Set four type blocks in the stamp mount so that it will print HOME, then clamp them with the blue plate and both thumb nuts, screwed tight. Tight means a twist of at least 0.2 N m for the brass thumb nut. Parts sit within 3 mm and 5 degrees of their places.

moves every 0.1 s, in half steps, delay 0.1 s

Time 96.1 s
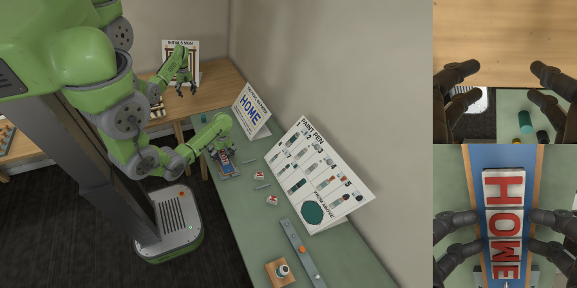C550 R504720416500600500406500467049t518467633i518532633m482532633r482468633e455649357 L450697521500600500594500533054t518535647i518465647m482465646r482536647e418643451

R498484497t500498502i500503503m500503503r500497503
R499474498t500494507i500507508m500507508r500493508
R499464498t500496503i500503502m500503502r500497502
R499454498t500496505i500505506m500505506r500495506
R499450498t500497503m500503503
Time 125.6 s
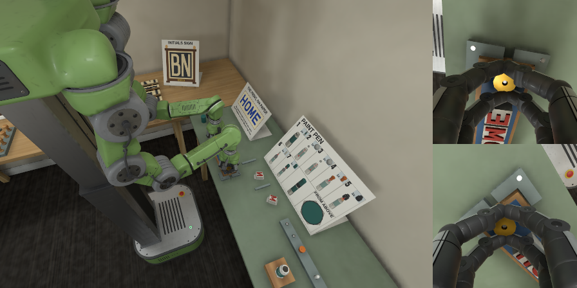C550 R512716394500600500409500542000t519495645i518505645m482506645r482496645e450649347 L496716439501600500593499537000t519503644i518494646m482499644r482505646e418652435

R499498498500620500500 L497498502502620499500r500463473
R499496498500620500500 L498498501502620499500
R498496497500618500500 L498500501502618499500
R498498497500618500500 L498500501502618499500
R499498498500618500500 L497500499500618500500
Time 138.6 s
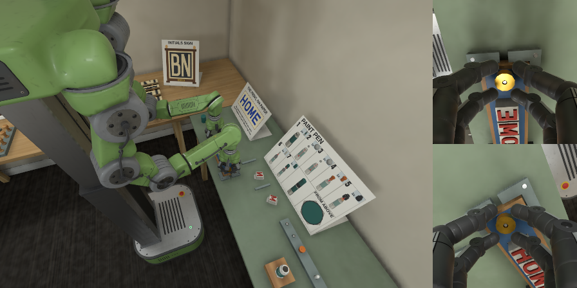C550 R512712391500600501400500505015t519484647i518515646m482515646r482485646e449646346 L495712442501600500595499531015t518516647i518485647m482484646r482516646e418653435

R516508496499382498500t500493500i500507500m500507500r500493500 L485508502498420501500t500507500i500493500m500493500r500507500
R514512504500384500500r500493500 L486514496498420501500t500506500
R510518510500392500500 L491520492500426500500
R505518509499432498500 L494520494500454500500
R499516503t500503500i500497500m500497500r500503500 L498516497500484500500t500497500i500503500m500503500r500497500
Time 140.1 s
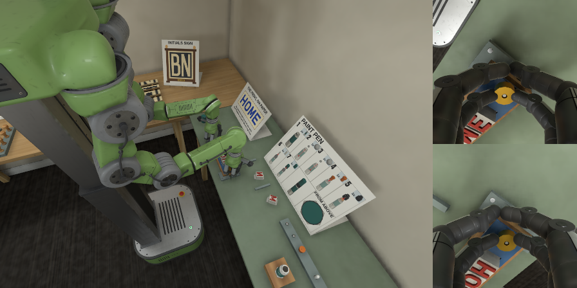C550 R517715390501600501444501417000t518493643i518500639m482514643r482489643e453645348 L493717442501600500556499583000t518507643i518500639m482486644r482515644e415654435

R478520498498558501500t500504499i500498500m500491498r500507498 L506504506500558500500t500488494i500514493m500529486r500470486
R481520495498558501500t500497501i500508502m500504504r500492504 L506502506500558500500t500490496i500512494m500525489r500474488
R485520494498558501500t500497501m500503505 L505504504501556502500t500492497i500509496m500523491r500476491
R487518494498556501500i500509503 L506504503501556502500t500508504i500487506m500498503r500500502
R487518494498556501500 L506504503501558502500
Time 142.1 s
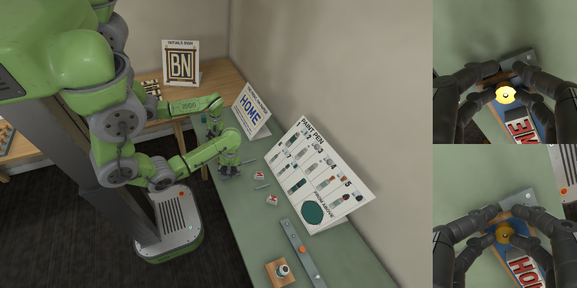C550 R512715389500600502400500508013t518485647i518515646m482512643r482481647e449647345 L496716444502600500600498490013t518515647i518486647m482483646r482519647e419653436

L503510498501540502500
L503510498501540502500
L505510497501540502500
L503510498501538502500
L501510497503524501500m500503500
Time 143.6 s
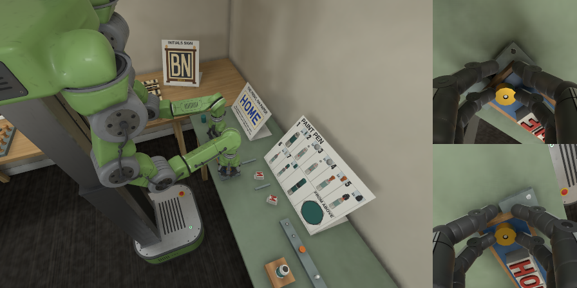C550 R512716390500600501400500508013t518485647i518515646m482519647r482482647e449648345 L498716444501600499588498452013t518515647i518486647m482483646r482519647e421652436

R497498495t500496500i500504501m500500499r500499500 L496504498t500504500i500496500m500499500r500499500
R497490495 L495500498t500503500
R499492494t500491500i500509500m500506499r500494499 Lt500508500i500491500m500494500r500505500
R501496493499496498500m500505500r500494500 L495500498503496501500t500507500i500492500m500494500
R502502495499474498500 L491500500501464502500
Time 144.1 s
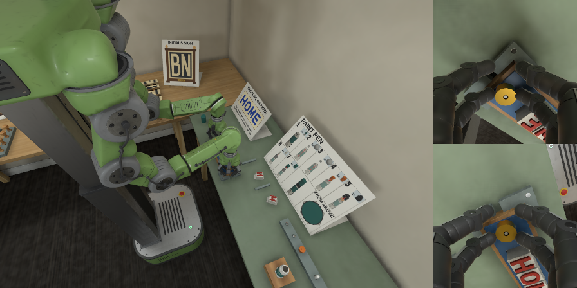C550 R512715389500600500400500508025t518479647i518520647m482521646r482480647e448647345 L498716444501600499588499452025t518521647i518480647m482479647r482521647e421652436

R505506497500452500500i500503500r500497500 L488498502500430500500r500503500
R507504501500440500500m500501500 L488498502500414500500
R509502504500438500500 L487500501500410500500r500501500
R509500504500438500500 L485500497500410500500
R506500503499438498500 L485500494500410500500
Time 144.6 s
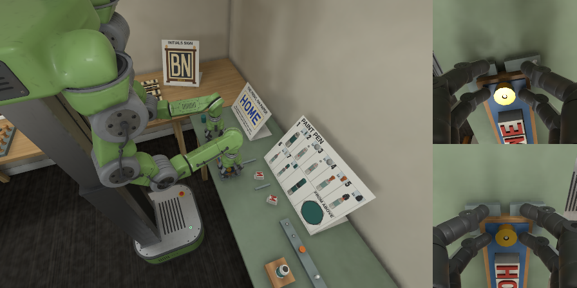C550 R514716389500600500408500462032t518476647i518524647m482524646r482476647e450647346 L495716444501600500598499519033t518524647i518475647m482475647r482525647e419653436

R505504504499438498500 L487504494500410500500
R506506506500442500500t500503500i500497500m500497500r500503500 L488508491500416500500t500496500i500503500m500503500r500496500
R504506502500464500500t500504499i500495499m500496499r500505499 L492508493500448500500t500496499i500505499m500505499r500494499
R500508500t500511496i500485495m500485495r500515495 L495510498498482501500t500488496i500516495m500515495r500484495
Rt500519492i500474489m500474489r500527489 Lt500481492i500527489m500527489r500473489
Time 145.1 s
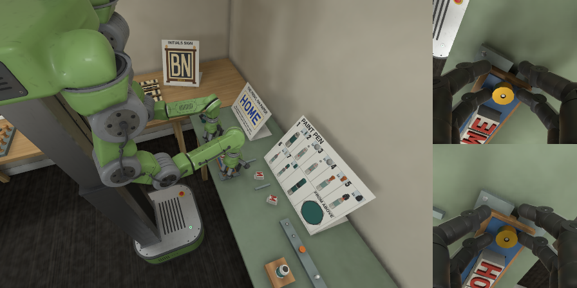C550 R516716390500600500434500425026t518479646i518521646m482522646r482478646e452646348 L493716442501600500566499575027t518521647i518478646m482478646r482521646e415653435

R497506499500502500500t500519492i500473488m500472488r500527488 Lt500480492i500527488m500529488r500472488
Rt500517493i500476488m500469486r500529486 L502504499500502500500t500483492i500524488m500530486r500470485
R497504499500506500500t500514494i500481490m500466483r500531484 L505502497500504500500t500485493i500519490m500531484r500468483
R496506498500518500500t500516492i500482490m500464481r500532483 L507498496500518500500t500484492r500468484
R495506496500532500500t500517492i500481490m500464481r500532483 L508498498500532500500m500530485r500470485
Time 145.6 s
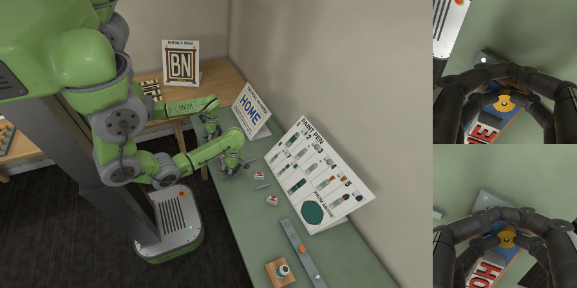C550 R515717390500600500432500426000t518493642i518501639m482516644r482487643e452646348 L492718443500600499568500574000t518507642i518498640m482488642r482512642e415654435

R494506494500540500500t500515492i500483490m500465482r500530484 L511498499502540499500t501487494i500516492m500527488r500472487
R495504496500542500500t501513494i500485492m500468486r500528487 L512498498502544499500t501490495i500512494m500522491r500475490
R494504497500542500500t501492504i500513506m500499502r500498503 L511498496499546498500t501509504i500487506m500496505r500502504
R494504497500540500500 L511498496497544499500
R497504499500526500500 L510500494496532500500
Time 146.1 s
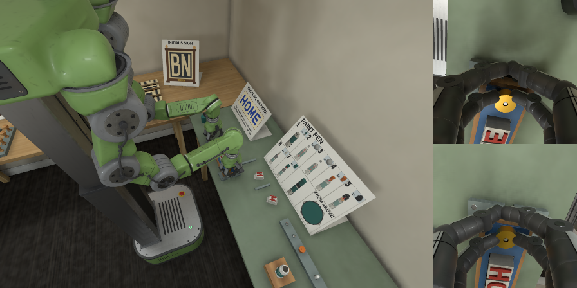C550 R514716389500600500411500454000t519491645i518505643m482516646r482485646e451647347 L493717445500600502587499548000t519510645i518495643m482486643r482514645e416653435

hold
R500508500 L504510491
L502510492500506500500m500503500
R500508500 L499510494
hold
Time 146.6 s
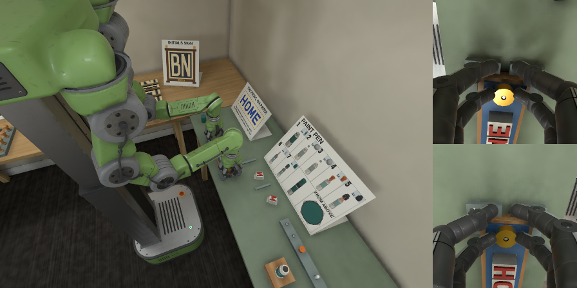C550 R514716389500600500408500460013t519486647i518514646m482519647r482482647e450647346 L495716444501600500592499540014t519515647i518485646m482482647r482518647e417653436

hold
hold
Rr500503499
hold
hold
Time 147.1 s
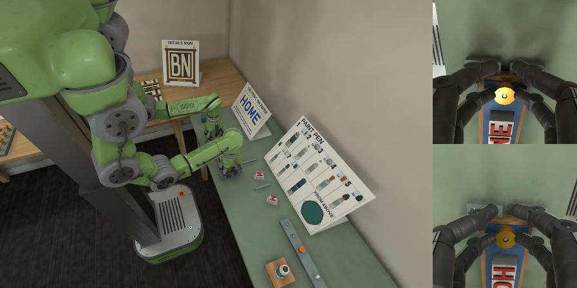C550 R514716389500600500408501460013t519486647i518514646m482518647r482482647e450647346 L494716444502600500592499539014t519515647i518485646m482482647r482518647e417653435

hold
R496508498500518500500r500504500 L500510500501514502500
R494508497500534500500 L501510502501530502500
R494508497498540501500 L503510501501536502500r500496499
R493508499498540501500 L503510501501538502500
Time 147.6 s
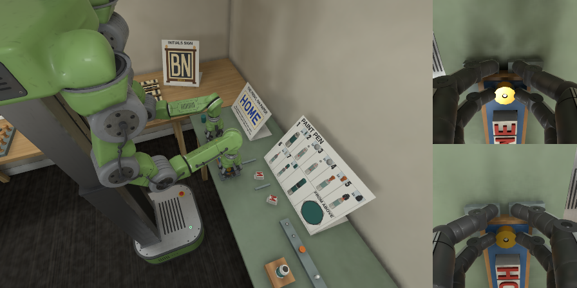C550 R513716389500600501404501474013t519486647i518514646m482519647r482482647e449647346 L495716444502600500597498525014t519515647i518485646m482483647r482519647e418653436

R494508501498540501500 L504510500501538502500
R494508501500538500500 L504510500501536502500
R496508505500524500500 L502510499501526502500
hold
hold
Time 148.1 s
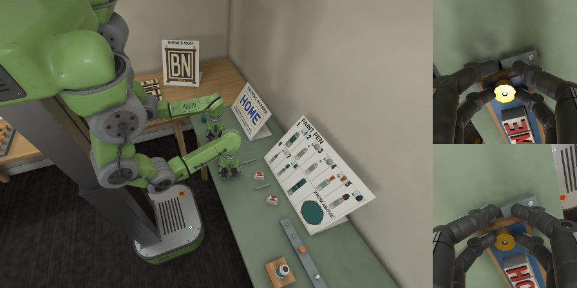C550 R512716388500600501400500501013t519486647i518514646m482518647r482482647e448648345 L496716443501600500600499499014t519515647i518485646m482482647r482519647e419652436

hold
Lr500496500
hold
hold
hold
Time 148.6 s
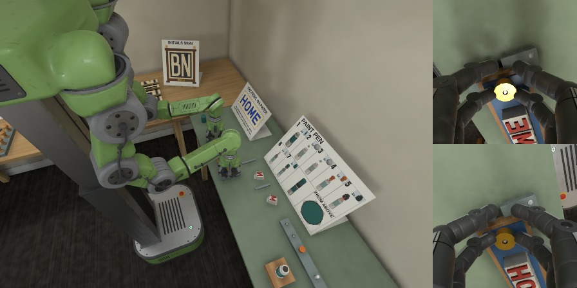C550 R512716388500600501400500502013t519486647i518514646m482518647r482482647e448648345 L496716443501600499600499498014t519515647i518485646m482483647r482518647e419652436

hold
hold
hold
R499508503
Rt500497500i500503500m500498500r500501500 Lt500503500i500497500m500499500r500500499
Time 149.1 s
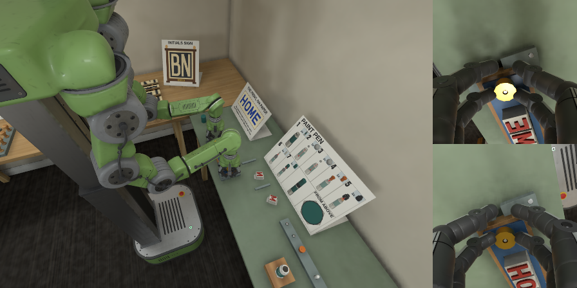C550 R512716389500600501400500502013t519486647i518514646m482519647r482482647e448648345 L496716443501600499600499498014t519515647i518485646m482483647r482518647e419652436

R498504501t500495500i500505500m500501500r500499500 L498506508t500504500i500496500m500498500r500501499
R500500500t500497500i500503500m500499500r500501500 L498500508t500502500i500497500m500499500r500500499
Rt500494500i500507501m500504500r500496500 Lt500506500i500493500m500494500r500504500
R499500503t500495500i500506500
Ri500505500 Lm500496500
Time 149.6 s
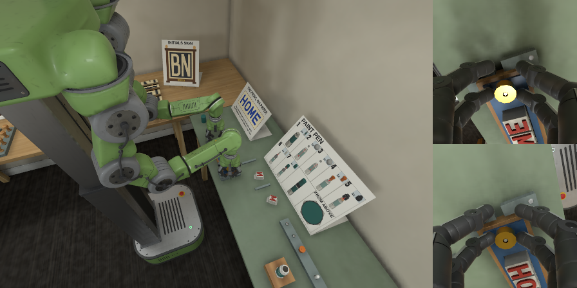C550 R512716389500600501400500502024t519480647i518520647m482521647r482480647e448648345 L496716444501600500600499498025t519520647i518480646m482480646r482522646e419653436

Rm500502500r500497500
hold
hold
R500492500 L500492500
R499480498t500498500i500502500m500502500r500499500 L498480501t500502500i500498500m500497500r500502500
R496458493r500498500 L493458504m500498500
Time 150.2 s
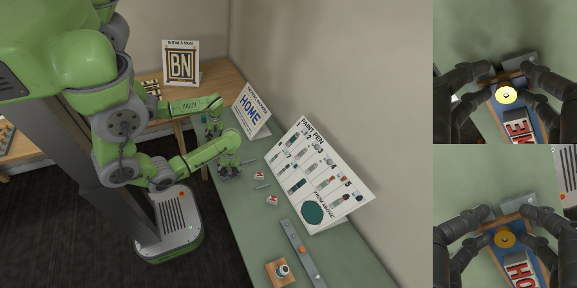C550 R512716389500600500400500502031t519477647i518524647m482523647r482476647e448648345 L496716444501600500600499498031t519523647i518476646m482477646r482523646e419652436

R494438485r500499500 L486438508m500498500r500502500
R491420473t500494500i500506500m500506500r500494500e488474491 L475420517t500506500i500494500m500494500r500506500e496496500
R488410463t500498500i500501500m500502500r500498500e493482495 L467412523t500502500i500498500m500498500r500502500e489492501
R490424466t500494500i500506500m500506500r500494500e488474491 L471426521t500507500i500493500m500493500r500507500e496494500
R493450476t500495500i500505500m500505500r500495500 L478450515
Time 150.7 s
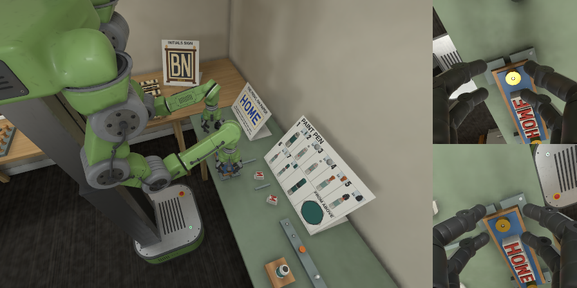C550 R510698383500600501400500502040t519472647i518528647m482528647r482472647e445644343 L491698447502600500600499498041t519528647i518472646m482472646r482528647e416651436

R497474486 L491474508
hold
hold
hold
hold
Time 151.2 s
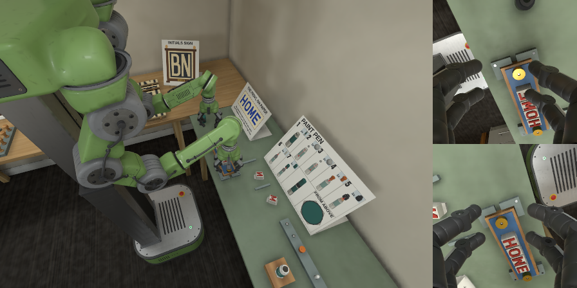C550 R510691380500600501400500502050t519467647i518533647m482532647r482468647e444640342 L489691450501600500600499498050t519533647i518467646m482467646r482533646e416650436

hold
hold
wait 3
L497498499
hold
hold
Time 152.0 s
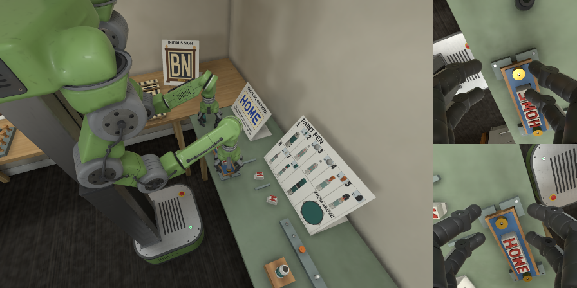C550 R510691380500600500400500502050t519467647i518533647m482533647r482467647e444640342 L489691450501600500600499498050t519533647i518467646m482467646r482533646e416650436

hold
hold
hold
hold
hold
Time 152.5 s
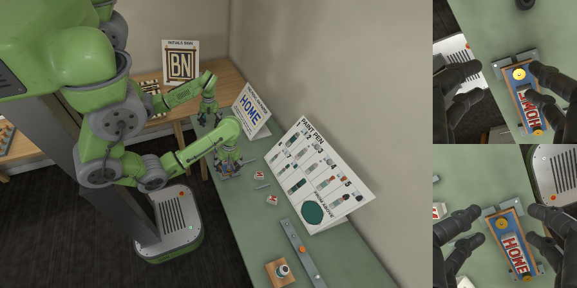C550 R510691380500600500400500502050t519467647i518533647m482533647r482467647e444640342 L489691450501600500600499498050t519533647i518467646m482467646r482533646e416650436

done
